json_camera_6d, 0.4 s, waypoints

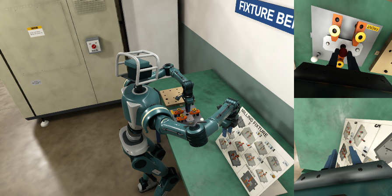R 466 203 1202, 11 81 57, 80 -41 43, 38. L 300 82 1522, 11 81 58, -19 -56 81, 27. Base. Camera 1085, -11 -81 -57
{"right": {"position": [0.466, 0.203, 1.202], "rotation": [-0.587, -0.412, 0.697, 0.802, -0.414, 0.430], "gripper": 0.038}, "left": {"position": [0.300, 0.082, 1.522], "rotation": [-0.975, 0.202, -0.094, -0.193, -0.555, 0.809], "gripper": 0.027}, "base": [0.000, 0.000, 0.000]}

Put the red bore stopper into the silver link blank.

{"right": {"position": [0.465, 0.203, 1.202], "rotation": [-0.588, -0.411, 0.696, 0.801, -0.411, 0.435], "gripper": 0.038}, "left": {"position": [0.301, 0.093, 1.530], "rotation": [-0.976, 0.199, -0.085, -0.183, -0.550, 0.815], "gripper": 0.000}, "base": [0.000, 0.000, 0.000]}
